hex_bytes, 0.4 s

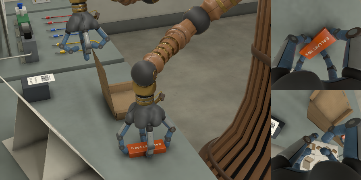R -220 628 1462, 7 98 -16, 28 -17 -94, 14, tips 0 0 179, 34 0 132, 0 34 132, -34 0 132. L 5 827 1119, 0 100 0, 98 0 20, 124, tips 0 72 179, 34 0 179, 0 -72 179, -35 1 179. Base. Camera 847, -2 47 88, 100 4 0

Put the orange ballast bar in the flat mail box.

7FE804802800800800ECD8008008008008008008008008008008008008AF82156D8008038C67188007AA7ED79D80B7C580087D7D98617F47C3800800800
